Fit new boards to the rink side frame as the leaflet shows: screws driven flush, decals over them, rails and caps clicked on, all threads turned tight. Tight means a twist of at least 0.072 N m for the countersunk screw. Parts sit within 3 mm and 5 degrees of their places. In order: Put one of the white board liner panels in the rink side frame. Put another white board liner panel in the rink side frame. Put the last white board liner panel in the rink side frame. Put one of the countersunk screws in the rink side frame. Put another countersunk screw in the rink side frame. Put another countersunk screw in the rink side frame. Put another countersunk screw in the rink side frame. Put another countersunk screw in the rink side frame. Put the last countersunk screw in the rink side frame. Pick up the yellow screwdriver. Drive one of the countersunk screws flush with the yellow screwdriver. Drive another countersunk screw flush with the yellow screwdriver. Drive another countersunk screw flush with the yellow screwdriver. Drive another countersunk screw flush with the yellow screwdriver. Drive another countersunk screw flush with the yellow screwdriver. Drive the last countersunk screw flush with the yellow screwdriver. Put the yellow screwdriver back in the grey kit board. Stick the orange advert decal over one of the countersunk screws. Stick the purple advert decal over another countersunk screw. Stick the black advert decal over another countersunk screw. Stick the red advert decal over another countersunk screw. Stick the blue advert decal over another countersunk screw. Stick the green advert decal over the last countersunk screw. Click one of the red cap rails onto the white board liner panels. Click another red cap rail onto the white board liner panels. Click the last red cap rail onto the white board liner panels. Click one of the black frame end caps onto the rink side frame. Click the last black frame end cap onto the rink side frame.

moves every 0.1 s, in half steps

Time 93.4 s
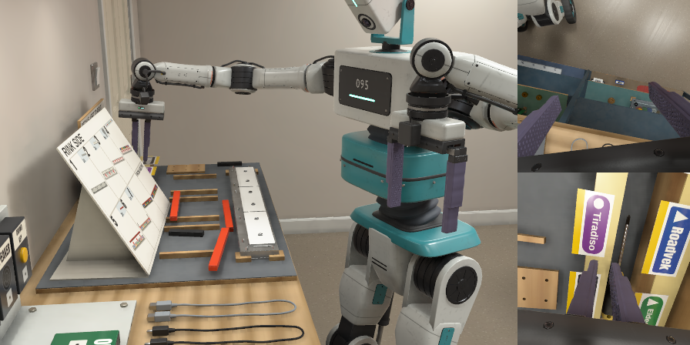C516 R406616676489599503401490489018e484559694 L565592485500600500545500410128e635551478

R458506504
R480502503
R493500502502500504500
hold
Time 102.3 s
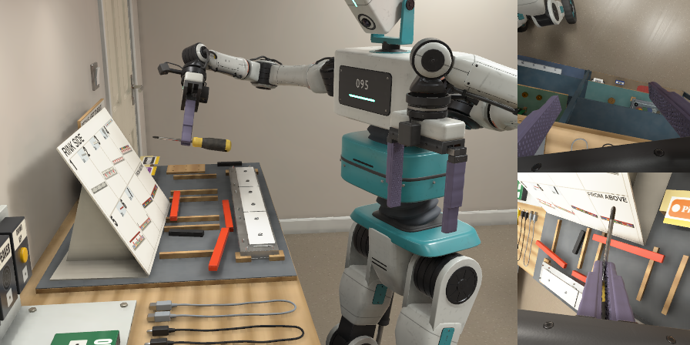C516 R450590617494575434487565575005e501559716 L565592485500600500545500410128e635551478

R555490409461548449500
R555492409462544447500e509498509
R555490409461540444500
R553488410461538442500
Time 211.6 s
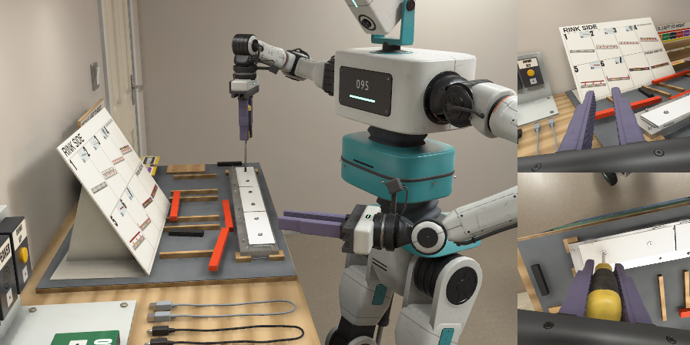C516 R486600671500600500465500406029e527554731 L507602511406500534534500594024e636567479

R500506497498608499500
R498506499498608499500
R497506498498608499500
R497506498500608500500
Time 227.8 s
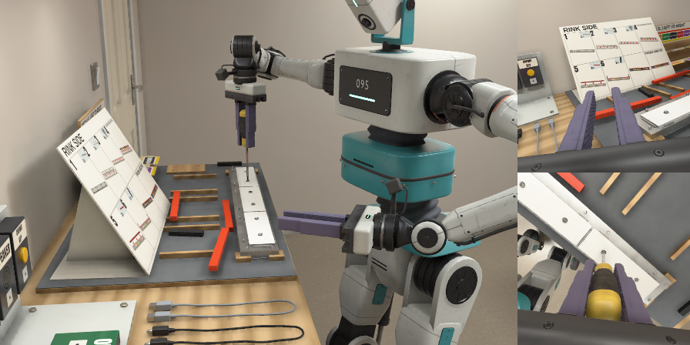C516 R487599647500600499439501579029e503551718 L507602511406500534534500594024e636567479

R498504503502610501500
R499504504502610501500e506494502
R499504504502608501500
R501504506500608500500
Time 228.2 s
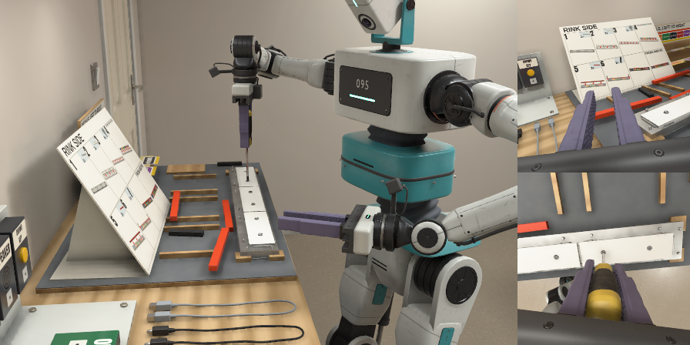C516 R487600647500600500526500597029e504550719 L507602511406500534534500594024e636567479

R501504506500602500500
R500504503502566501500
R499504502503524500500
hold
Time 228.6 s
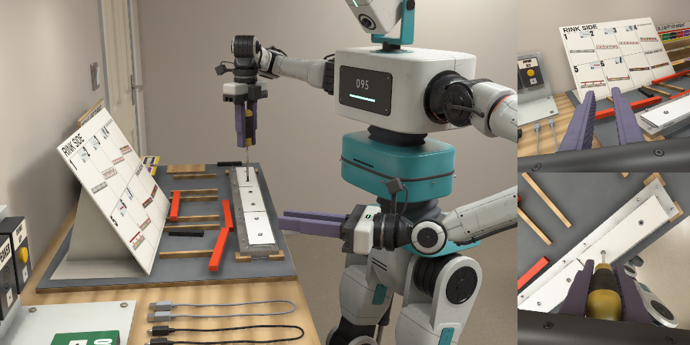C516 R487600648500600500568500573029e504551719 L507602511406500534534500594024e636567479

hold
R499498502502490501500
R500492500502472501500
R500492500502440501500
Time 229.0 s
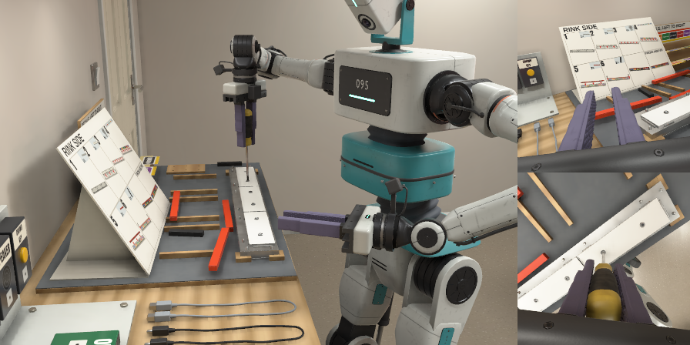C516 R487599648500600500561500579029e504550719 L507602511406500534534500594024e636567479

R498496499500412500500
R498498496500400500500
R498500496500396500500
R501500496500396500500
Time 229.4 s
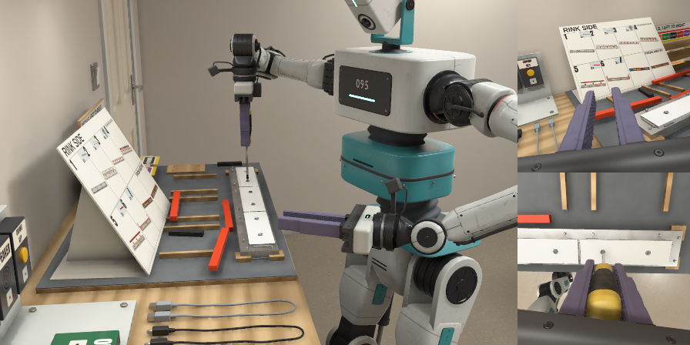C516 R487598647500600500504500600029e503551718 L507602511406500534534500594024e636567479

R502500497500396500500e502496501
R502500497500396500500
R502498497500396500500
R502500497500396500500
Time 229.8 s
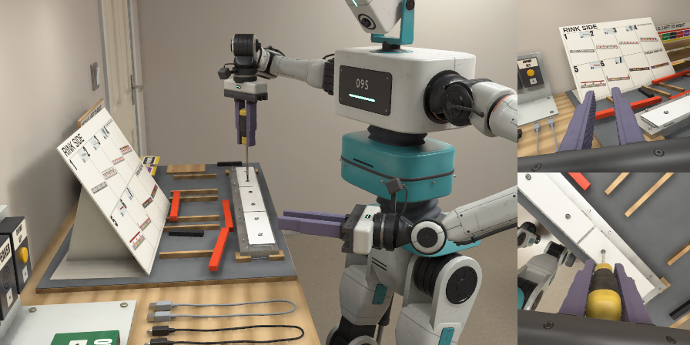C516 R487599647500600500432500573029e503550717 L507602511406500534534500594024e636567479

R503500500500396500500
R503500500500396500500
R504500501500396500500
R503498500500396500500
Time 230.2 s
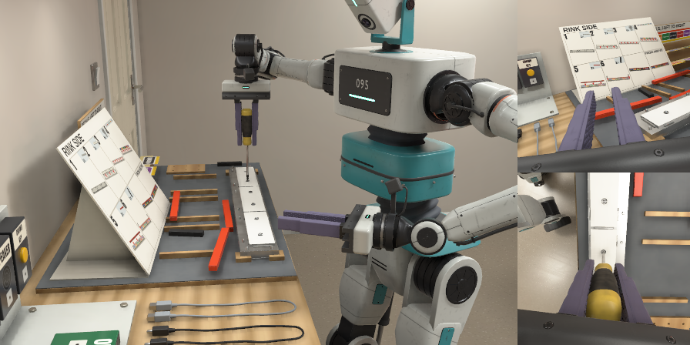C516 R488599646499600500400499494029e503551717 L507602511406500534534500594024e636567479

R504500501501396498500e502498501
R503500502501396498500
R502500501500396500500
R503500502500396500500
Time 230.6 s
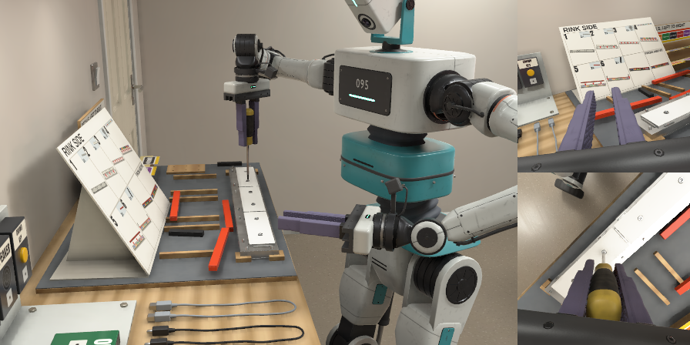C516 R489599647500600500433500425029e503551718 L507602511406500534534500594024e636567479

R502500504500396500500
R500498503500394500500
R500498503500394500500
R500500503500396500500e504498501
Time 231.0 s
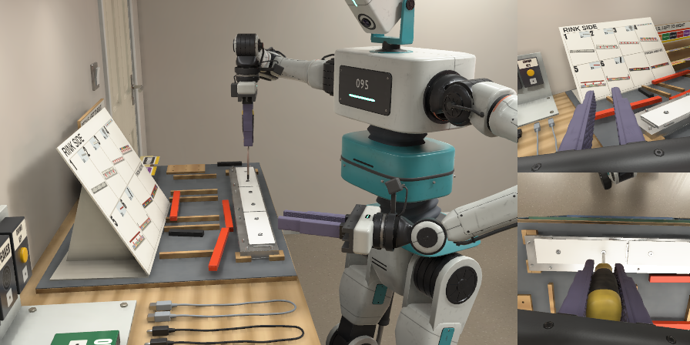C516 R489598647500600500506500400029e504552718 L507602511406500534534500594024e636567479

R499500504500396500500
R498500503502396501500
R498500503502404501500
R499504502500440500500
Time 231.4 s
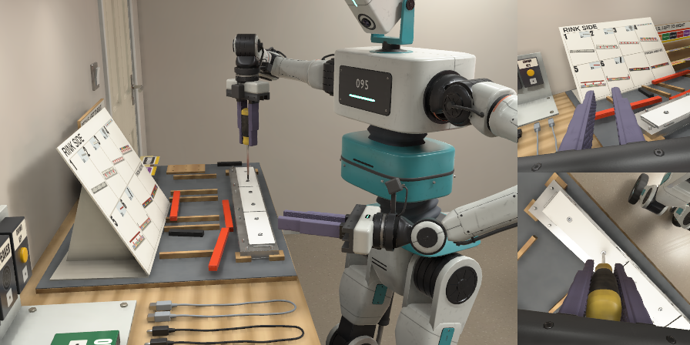C516 R489599648500600500573500432029e504552719 L507602511406500534534500594024e636567479

R500508500500486500500
R501508498500540500500
R503506500501584498500
R501504498501604498500
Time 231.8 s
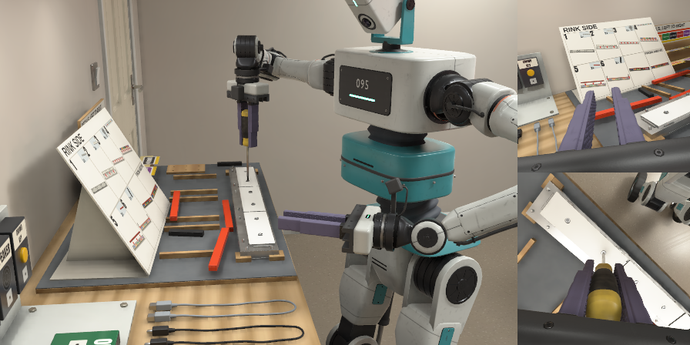C516 R489600648500600500557500417029e504552719 L507602511406500534534500594024e636567479

R501504498501608498500e501494498
R501504498500608500500
R501504498500608500500
R500504497500608500500
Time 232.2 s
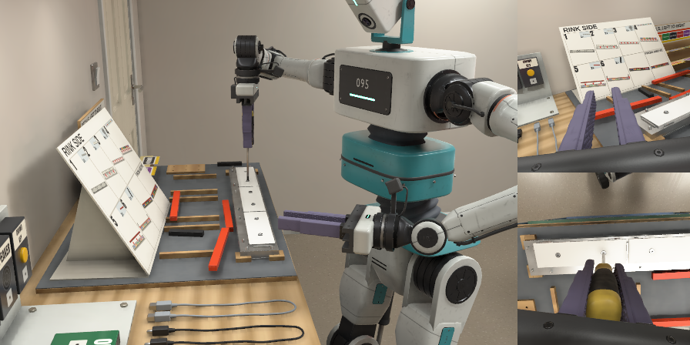C516 R489600647500600500480500402029e504551718 L507602511406500534534500594024e636567480

R500504497501608498500
R498504496501608498500
R498504499500606500500
R498504499500606500500
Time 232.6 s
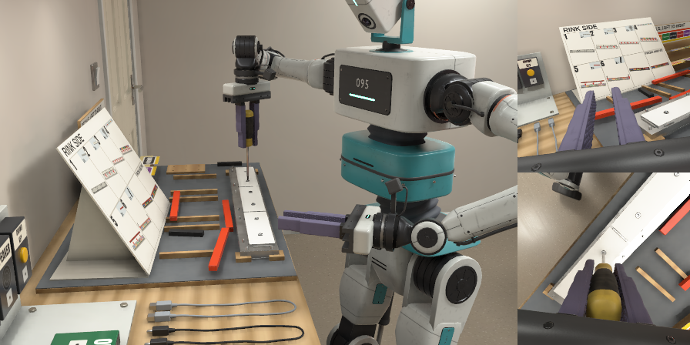C516 R488600646500600500416500446029e503551717 L507602511406500534534500594024e636567480

R497504500500608500500
R496504499500608500500e504494501
R496504502500608500500
R496504502500608500500
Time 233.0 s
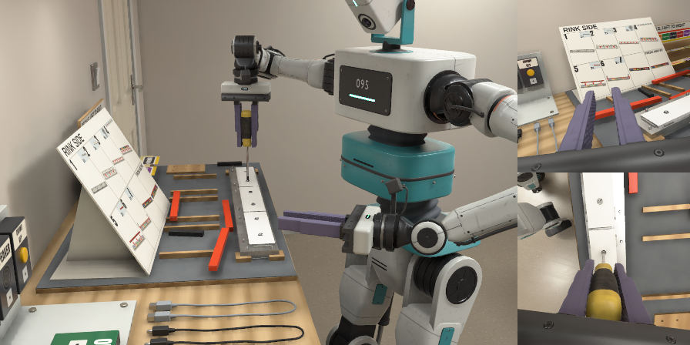C516 R488600646500600500403500523029e503551718 L507602511406500534534500594024e636567479

R496504502500608500500
R498504503500608500500
R498504503500608500500
R498504503502608501500
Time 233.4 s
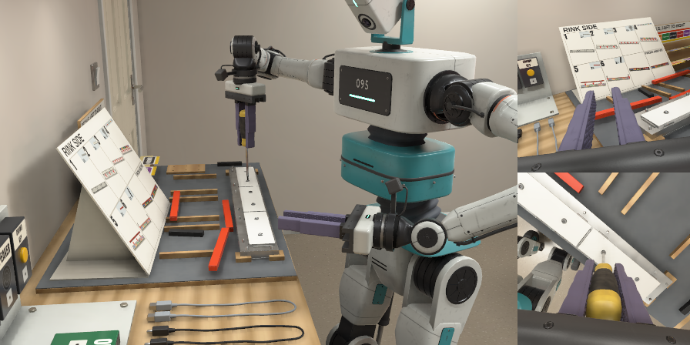C516 R487600647500600500449501586029e503551718 L507602511406500534534500594024e636567479

R499504504502608501500
R499504504502608501500
R499504504500608500500
R501504506500606500500
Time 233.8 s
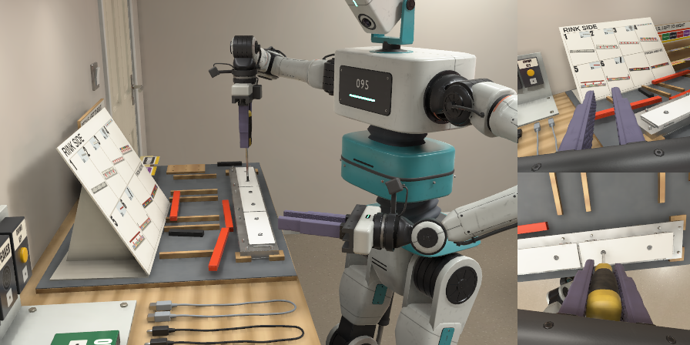C516 R487600647500600500527500596029e504551718 L507602511406500534534500594024e636567479

R502504504502600501500
R500504503502564501500
hold
hold
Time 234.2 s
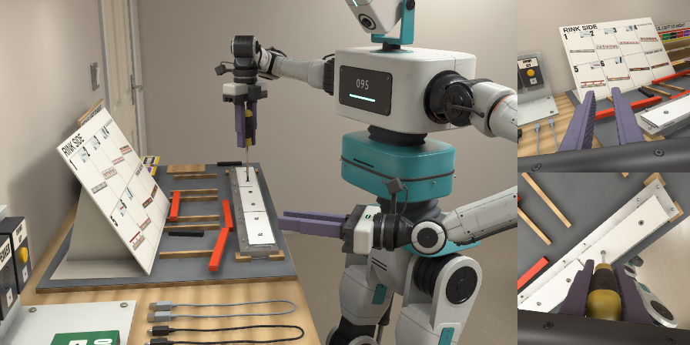C516 R487600648500600500568500573029e504551719 L507602511406500534534500594024e636567479

hold
R500498500502490501500e500494497
R500492500502474501500
R498492499502442501500
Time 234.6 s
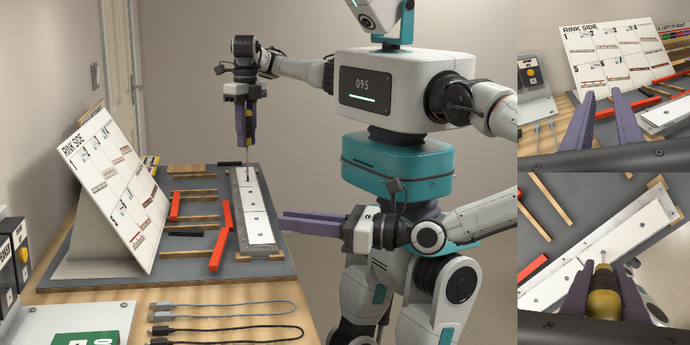C516 R487599648500600500561500579029e504550719 L507602511406500534534500594024e636567479

R498496499500412500500
R500500497500398500500
R500500497500396500500
R501500496500396500500
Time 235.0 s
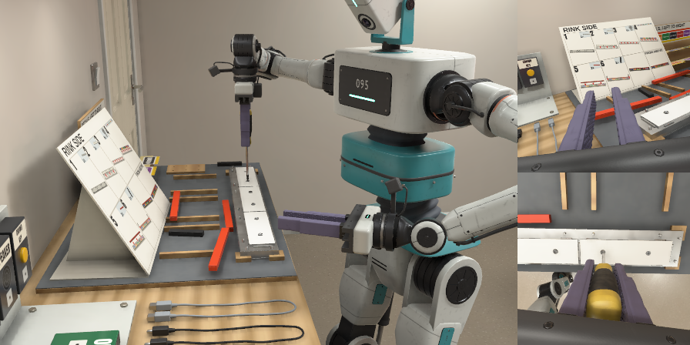C516 R487599647500600500494500600029e503551718 L507602511406500534534500594024e636567479

R501500496500396500500e498496496
R501498496500396500500
R502498497500396500500
R504500498500396500500
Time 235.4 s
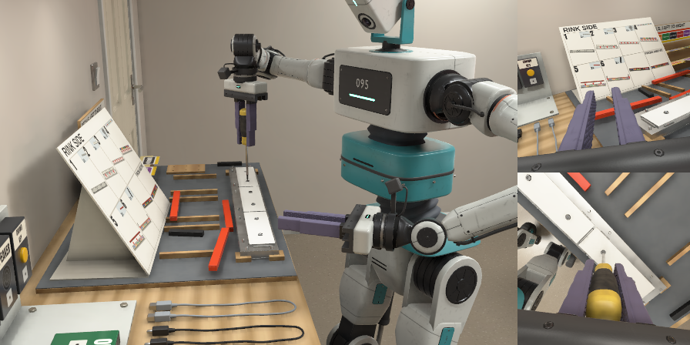C516 R487599646500600500425500567029e503551717 L507602511406500534534500594024e636567479

R503500500500396500500
R503500500500396500500
R503500500500396500500
R504500501500396500500e503496500
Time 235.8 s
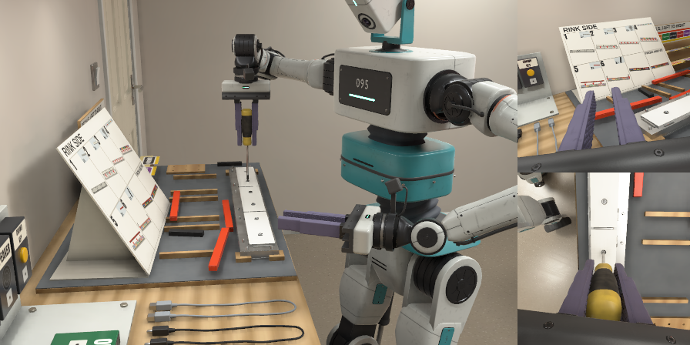C516 R488599646500600500400500494029e503551717 L507602511406500534534500594024e636567479

R504500501500396500500
R503500502500396500500
R503500502500394500500
R502498501500394500500
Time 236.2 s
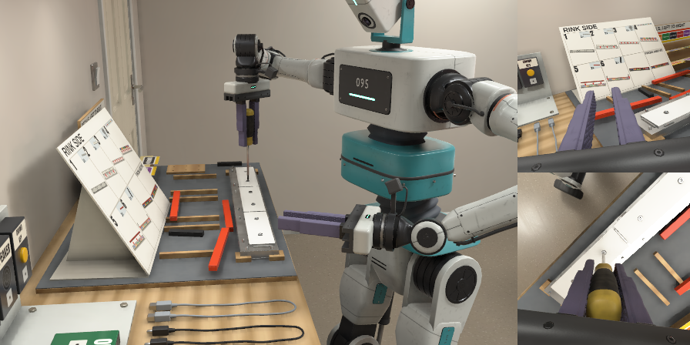C516 R489599647500600499434499425029e503551718 L507602511406500534534500594024e636567480

R500498503502396501500
R500500503502396501500
R502500504501396498500
R499500504500396500500
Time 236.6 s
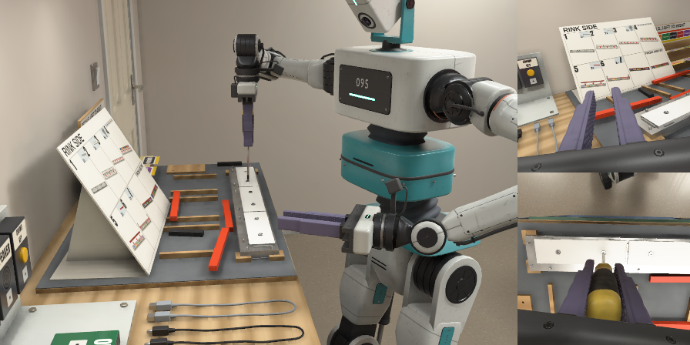C516 R489599647500600500506500400029e503552718 L507602511406500534534500594024e636567480

R498500503500396500500
R498500503500396500500e503494502 Le498500499
R499500502500402500500
R499504502500440500500
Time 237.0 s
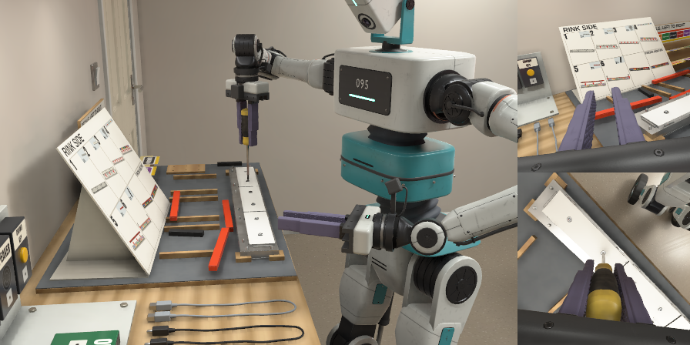C516 R488599648500600500574499432029e504551719 L507602511406500534534500594024e636567479

R500510503502486501500
R500508500500542500500
R503506500500584500500
R504504498501604498500
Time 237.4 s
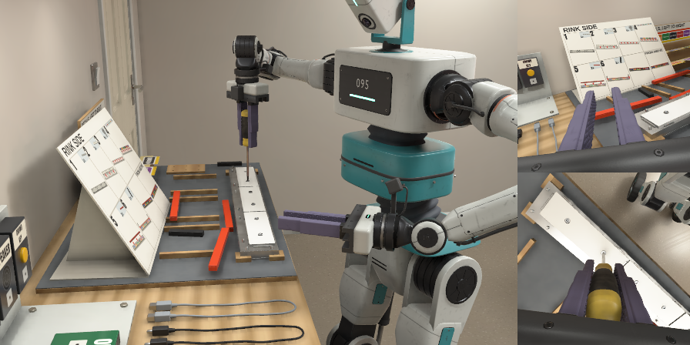C516 R489600648500600499557500417029e505551719 L507602511406500534534500594024e636567479

R502504497501608498500
R501504498501608498500
R500504497500608500500
R500504497500608500500
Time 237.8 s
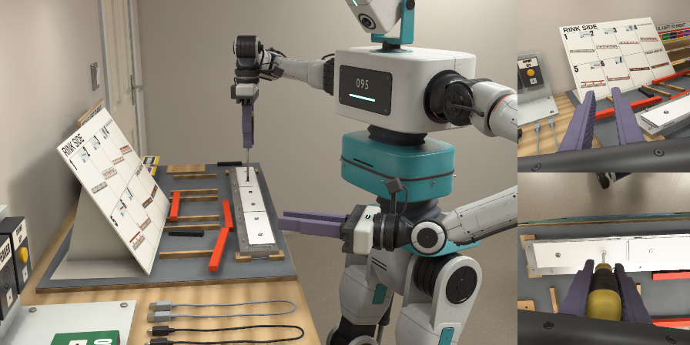C516 R489600647500600500490500400029e504552718 L507602511406500534534500594024e636567479

R500504497500608500500
R497504498500608500500
R497504498500608500500e501494498
R497504498500608500500
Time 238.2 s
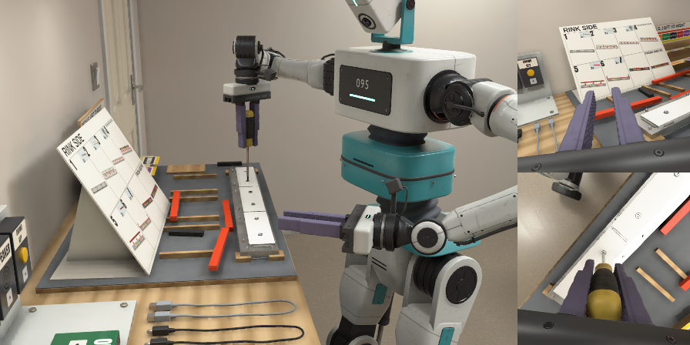C516 R488600646500600500422500438029e503551718 L507602511406500534534500594024e636567479

R497504500500608500500
R497504500500608500500
R496504502500608500500
R496504502500608500500
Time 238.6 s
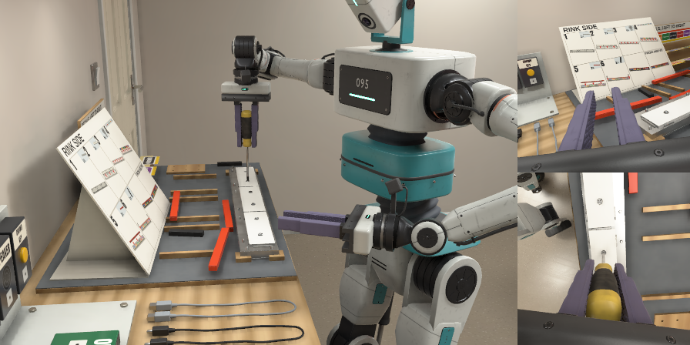C516 R488600646500600500403500523029e503551718 L507602511406500534534500594024e636567479

R496504502500608500500
R498504503500608500500
R498504503500608500500
R498504503500608500500
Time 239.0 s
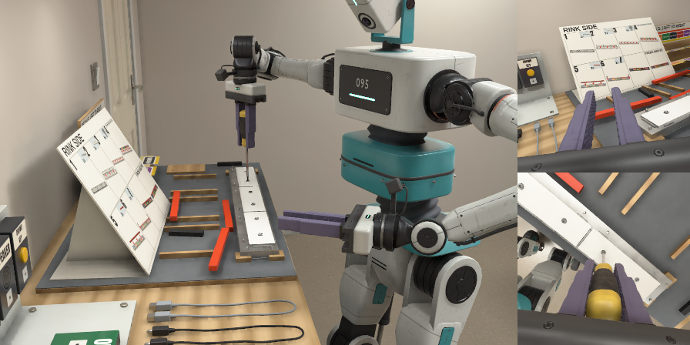C516 R487600647500600499449501586029e503551718 L507602511406500534534500594024e636567479

R498504503502608501500e504496501
R499504504502608501500
R499504504500608500500
R501504506500608500500
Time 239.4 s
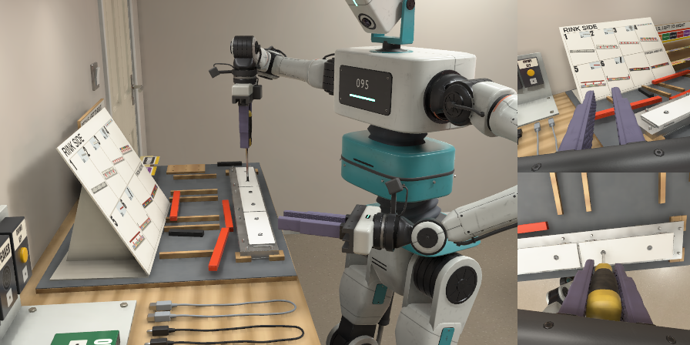C516 R487600647500600500516500599029e504551719 L507602511406500534534500594024e636567479

R502504504502602501500
R500504503503564500500
hold
hold
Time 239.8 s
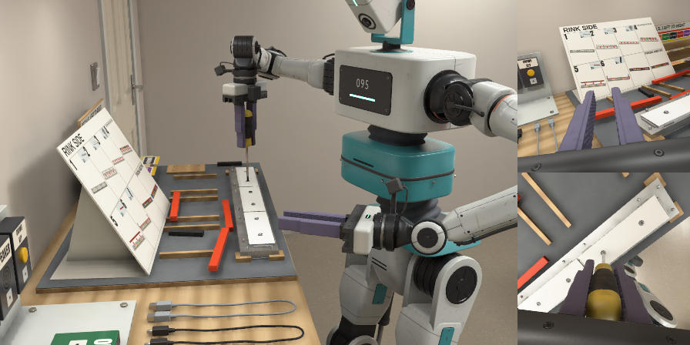C516 R487600648500600500568500574029e504551719 L507602511406500534534500594024e636567479

R502504501502502501500
hold
hold
R499498502501490498500
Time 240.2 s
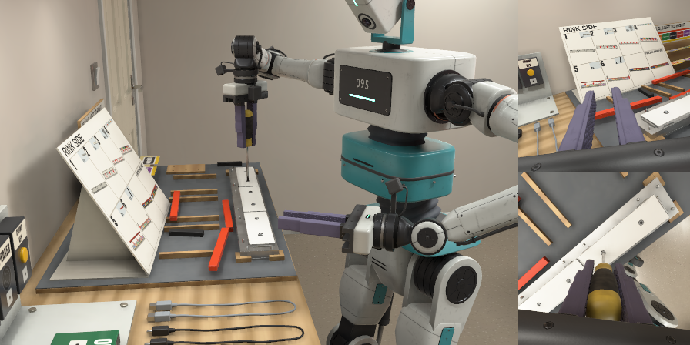C516 R487600648500600500568500573029e504551719 L507602511406500534534500594024e636567479

R499492502501472498500
R498492499502440501500
R500496497502412501500
R500500497500400500500e500496497
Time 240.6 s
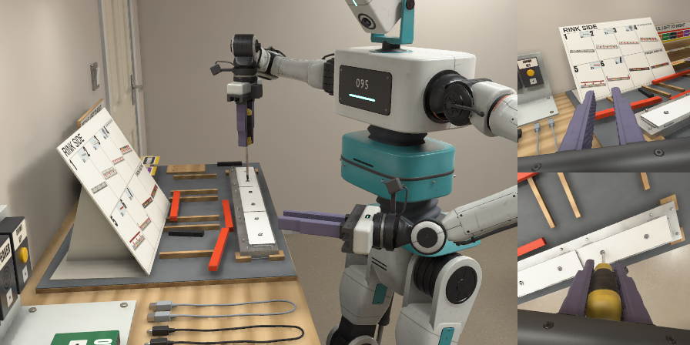C516 R487599648500600501532499595029e503551718 L507602511406500534534500594024e636567479

R498500496498396499500
R501498496498396499500
R501500496500396500500
R502500497500396500500
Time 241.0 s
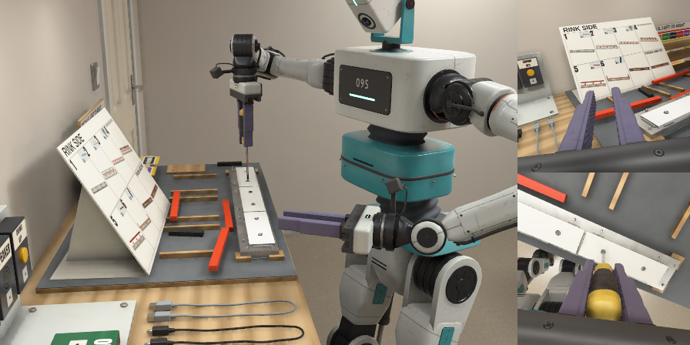C516 R487599647500600500456500590029e503551718 L507602511406500534534500594024e636567479

R502500497500396500500
R504500498500396500500
R503500500500396500500e504496501
R503498500500396500500
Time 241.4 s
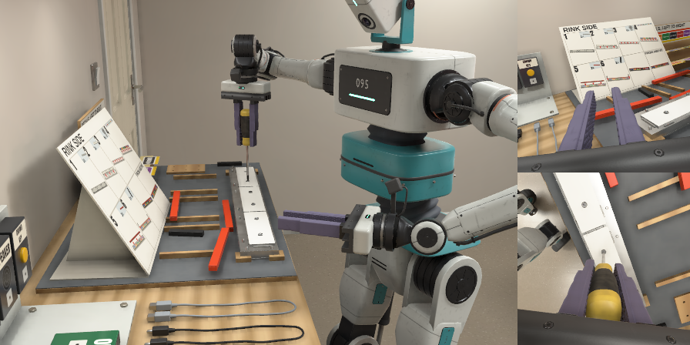C516 R488599646500600500409500542029e502551717 L507602511406500534534500594024e636567479

R503498500500396500500
R504500501500396500500
R504500501500396500500
R502500501500396500500
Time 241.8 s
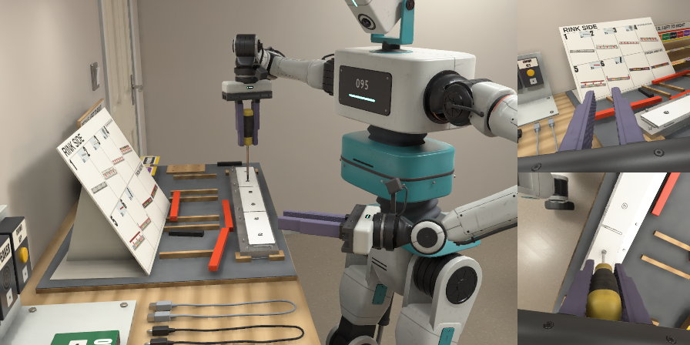C516 R488599646500600500410500457029e503551718 L507602511406500534534500594024e636567479

R502500501500396500500
R502500504500396500500
R502500504501396498500
R500498503501396498500e504494501
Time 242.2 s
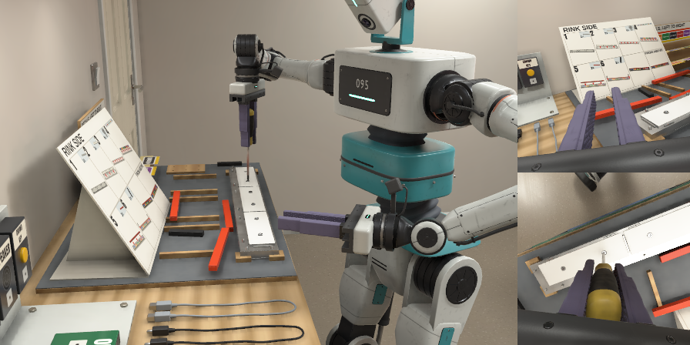C516 R489599647500600500467500406029e503552718 L507602511406500534534500594024e636567479

R500500503500394500500
R500500503499394502500
R500500503500396500500
R498498503502396501500
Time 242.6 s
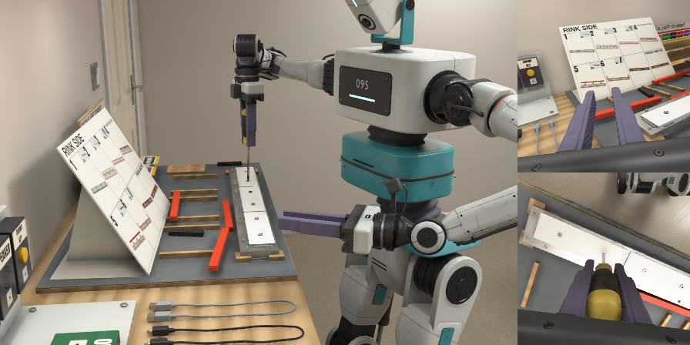C516 R489599648500600500544499410029e504551719 L507602511406500534534500594024e636567479

R498500503502404501500
R499506502500440500500
R500510500500486500500
R500508500500540500500
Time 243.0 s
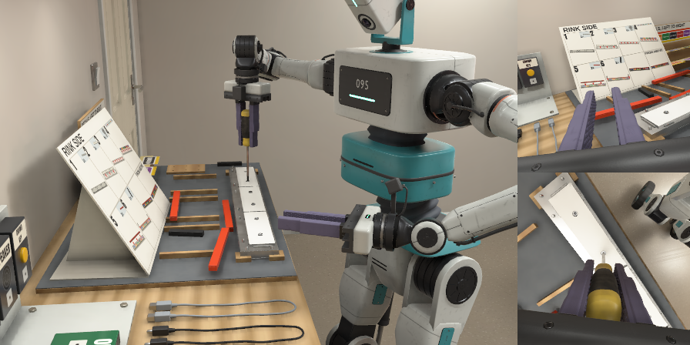C516 R488600648500600500579500439029e504552719 L507602511406500534534500594024e636567479

R503504500500584500500
R501504498501604498500
R502504497501608498500
R502504497500608500500
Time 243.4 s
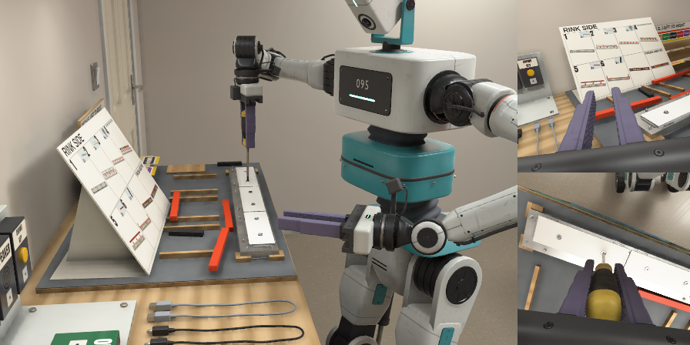C516 R489600647500600500520500402029e504552718 L507602511406500534534500594024e636567479

R501504498500608500500
R500504497498608499500e501496498
R498504496501608498500
R498504496501608498500
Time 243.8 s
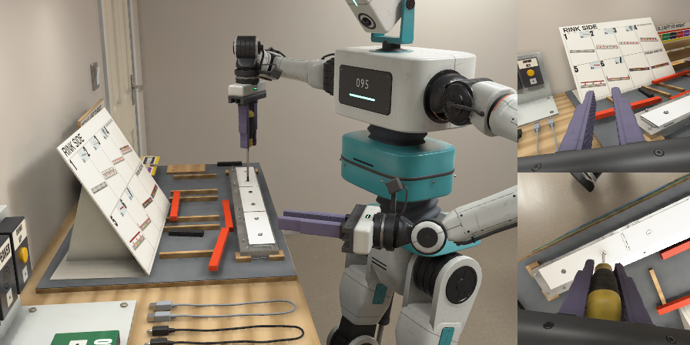C516 R489600647500600500444500417029e503551718 L507602511406500534534500594024e636567479

R498504499500610500500
R497504500499610502500
R497504500500608500500
R496504499500608500500
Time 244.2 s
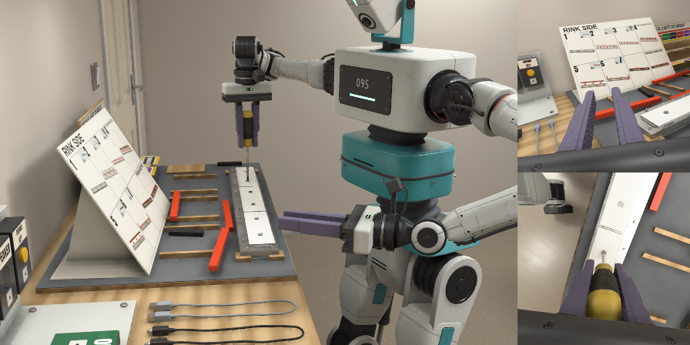C516 R488600646500600500401500483029e503552717 L507602511406500534534500594024e636567479

R497504500500608500500e506494502
R496504502500608500500
R496504502500608500500
R498504503500608500500
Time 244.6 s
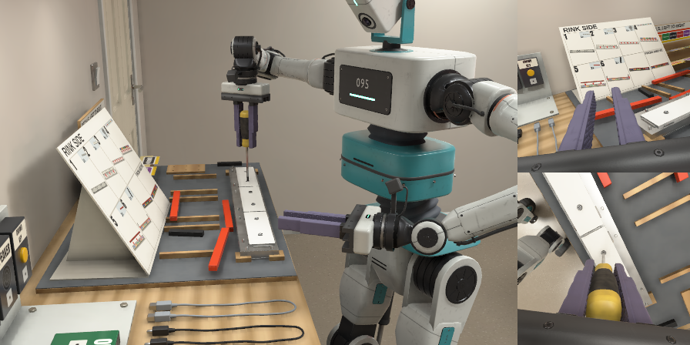C516 R487600646500600500419500559029e503551718 L507602511406500534534500594024e636567479

R498504503500608500500
R498504503500610500500
R499504504502610501500
R499504504502608501500
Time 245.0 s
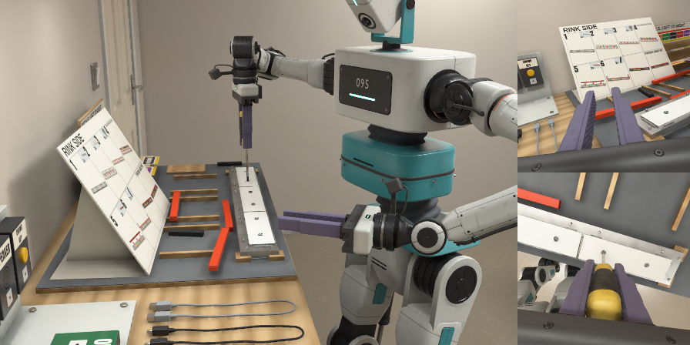C516 R487600647500600500487500599029e504551718 L507602511406500534534500594024e636567479

R499504504500608500500
R499504504500608500500
R502504504502600501500
R500504503502564501500
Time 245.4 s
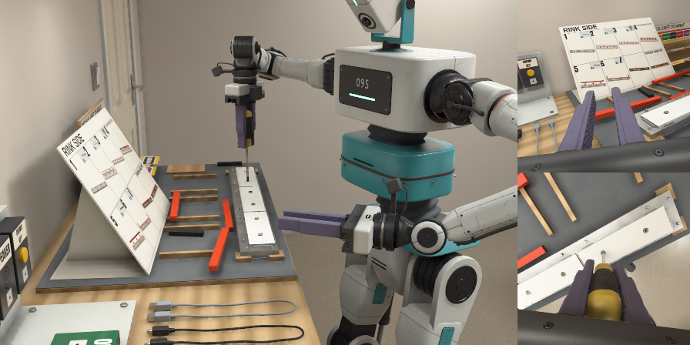C516 R487600648500600499553501585029e504551719 L507602511406500534534500594024e636567479

hold
R499504502501506498500
hold
hold
